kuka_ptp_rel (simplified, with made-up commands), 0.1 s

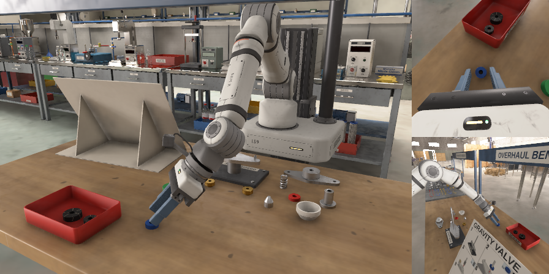R joints -9 53 82 -65 40 108, 784 -13 33, 45 -51 -73, -76 -66 0, 43. Torso joints 505. Base. Camera 1275 421 420, -81 -50 -31, -52 85 -1

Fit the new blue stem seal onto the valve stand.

PTP_REL {A1 0.26, A2 0.50, A3 -0.41, A4 -0.18, A5 -0.21, A6 0.00}
